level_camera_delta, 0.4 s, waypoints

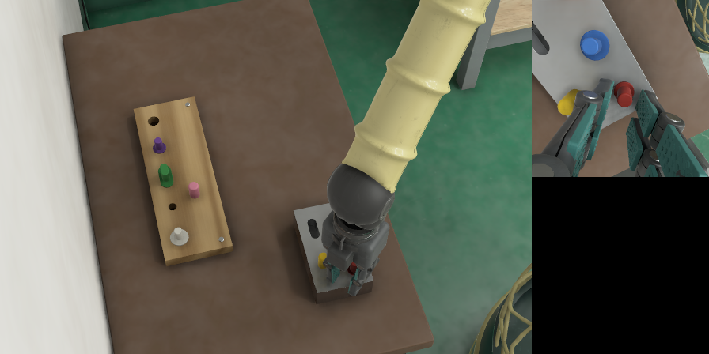R 107 1210 593, 0 100 0, 82 0 -57, 26. Camera 2097, -1 85 53, 100 2 0

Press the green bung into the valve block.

R500488501
